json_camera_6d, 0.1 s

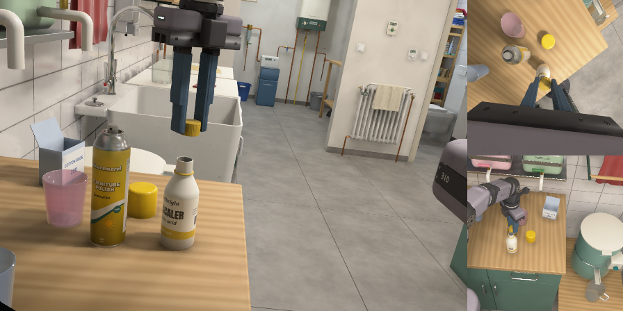R -69 -50 665, -13 94 31, 75 -11 66, 31. Camera 370, 13 -94 -31
{"arm": {"position": [-0.069, -0.050, 0.665], "rotation": [-0.651, -0.315, 0.690, 0.747, -0.109, 0.655], "gripper": 0.031}}

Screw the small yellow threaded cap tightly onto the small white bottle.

{"arm": {"position": [-0.071, -0.042, 0.660], "rotation": [-0.684, -0.309, 0.661, 0.717, -0.115, 0.688], "gripper": 0.000}}
